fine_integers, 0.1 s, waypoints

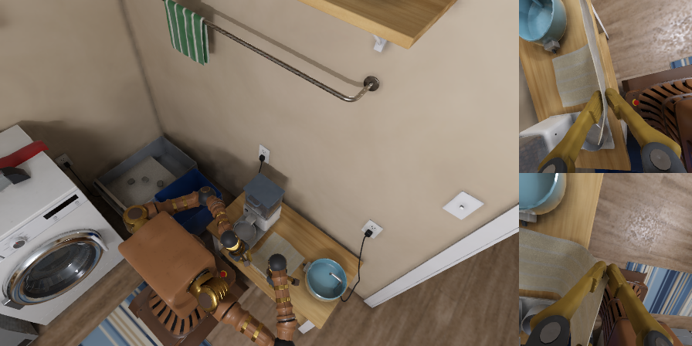R 252 -397 655, -8 -18 -98, -100 0 9, 1. L 254 -225 654, 16 -37 -92, -98 0 -17, 2. Camera -89 -499 1998, 46 34 -82, 65 -76 5
25182,-39680,65531,20954,-20838,949,109,25353,-22467,65388,20412,-21175,5806,159

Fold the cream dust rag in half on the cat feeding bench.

25099,-39716,65570,20948,-20841,947,0,25423,-22525,65455,20408,-21181,5803,0
